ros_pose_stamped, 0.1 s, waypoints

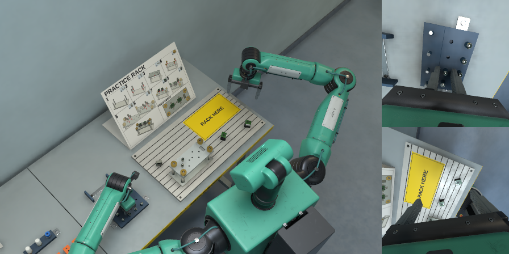R 513 -326 194, 0 0 -100, -76 -65 -1, 110. L 422 333 15, -1 0 -100, -98 -18 1, 25. Base. Camera -268 593 1616, 44 -36 -82, -59 -81 4
right_pose: {position: {x: 0.5130, y: -0.3256, z: 0.1937}, orientation: {x: -0.907, y: 0.421, z: -0.001, w: 0.003}}
right_gripper: {position: 0.1100}
left_pose: {position: {x: 0.4217, y: 0.3330, z: 0.0149}, orientation: {x: 0.766, y: -0.642, z: -0.004, w: 0.002}}
left_gripper: {position: 0.0246}
base: {forward: 0.0000, left: 0.0000, turn_left: 0.000}

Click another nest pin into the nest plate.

right_pose: {position: {x: 0.5129, y: -0.3259, z: 0.1936}, orientation: {x: -0.908, y: 0.419, z: -0.001, w: 0.003}}
left_pose: {position: {x: 0.4217, y: 0.3330, z: 0.0153}, orientation: {x: 0.762, y: -0.648, z: -0.004, w: 0.002}}
left_gripper: {position: 0.0000}
base: {forward: 0.0000, left: 0.0001, turn_left: -0.001}
